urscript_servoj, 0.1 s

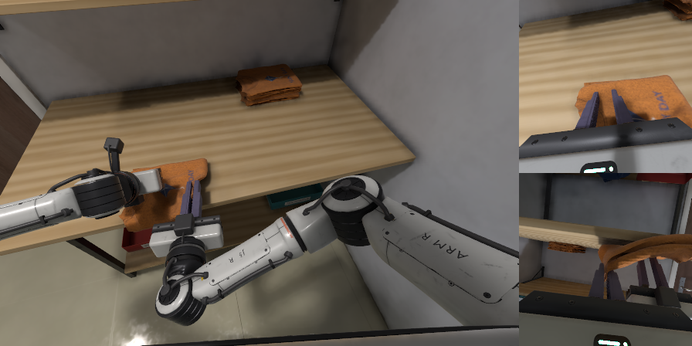R joints 60 -12 -115 88 -14 -101 -70, 462 141 849, 97 11 -20, -11 99 0, 7. L joints 57 58 -85 118 17 -69 -93, 534 282 806, 70 14 -70, 20 -98 0, 30. Torso joints 332. Base. Head -3 52. Camera 142 -4 1295, 62 -3 -78, -5 -100 0
servoj([1.0392, -0.2158, -2.0148, 1.5407, -0.2509, -1.7656, -1.2211]) # right
rq_move(242) # right
servoj([0.9913, 1.0154, -1.4825, 2.0525, 0.2984, -1.2086, -1.6269]) # left
rq_move(195) # left
set_torso([0.332])
set_base([0.000, 0.000, 0.0000])
set_head([-0.0518, 0.8992])

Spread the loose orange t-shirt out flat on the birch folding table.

servoj([1.0396, -0.2157, -2.0139, 1.5380, -0.2487, -1.7623, -1.2229]) # right
rq_move(244) # right
servoj([0.9905, 1.0120, -1.4842, 2.0439, 0.2994, -1.2062, -1.6294]) # left
set_base([0.042, 0.000, 0.0000])
set_head([-0.0514, 0.9008])
